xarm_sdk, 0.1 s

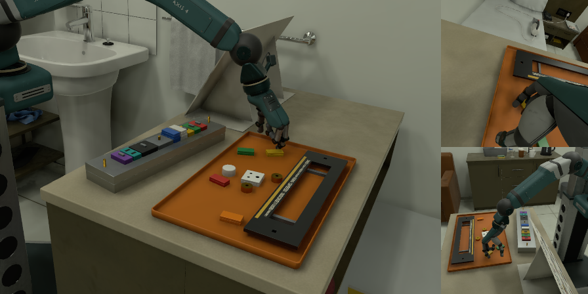R 303 -661 31, 38 22 -90, -31 -89 -34, 35, tips 15 13 124, 15 81 126, 7 43 74. Base. Camera -664 -1007 475, 81 40 -43, 47 -88 6
arm.set_servo_cartesian([302.8, -660.7, 31.2, -159.2, -15.4, -25.2])
arm.set_gripper_position(306)
arm.move_thumb(15.3, 12.5, 124.3)
arm.move_index(15.2, 80.9, 125.6)
arm.move_middle(6.6, 43.3, 74.3)
base.move(0.0, 0.0, 0.0)

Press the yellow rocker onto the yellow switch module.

arm.set_servo_cartesian([299.4, -663.4, 31.0, -159.4, -15.4, -25.1])
arm.set_gripper_position(308)
arm.move_thumb(15.3, 12.3, 124.3)
arm.move_index(15.1, 81.2, 125.6)
arm.move_middle(6.6, 43.3, 74.4)
base.move(-0.1, 0.0, 0.0)
